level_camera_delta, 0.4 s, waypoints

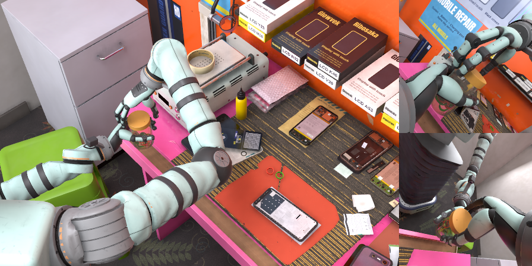R -212 1081 942, -1 100 0, -95 -1 -31, 70, tips 13 -2 104, 17 80 105, 3 81 105. L -187 1119 940, 100 -2 -7, -7 -3 -100, 29, tips 13 -11 106, 18 -56 104, 4 -50 105. Camera 1262, -4 77 64, 100 6 0

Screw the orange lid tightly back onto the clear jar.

R500500500500500500489t500505500i500495500m500495500 L500500500500500500485t503472496i499518495m500509497
